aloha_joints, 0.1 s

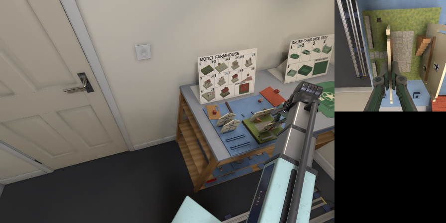R joints -1 97 107 107 0 -97 38, 719 15 946, 0 0 -100, 60 80 0, 3. Torso joints 605. Base. Camera 17 215 1590, 51 38 -77, 59 -81 0
[-0.022, 1.688, 0.107, 0.107, 0.001, -1.688, 0.666, 0.03, 0.605, 0.000, 0.000, 0.000]

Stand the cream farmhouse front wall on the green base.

[-0.023, 1.679, 0.107, 0.107, 0.000, -1.679, 0.667, 0.00, 0.605, 0.000, 0.000, 0.000]
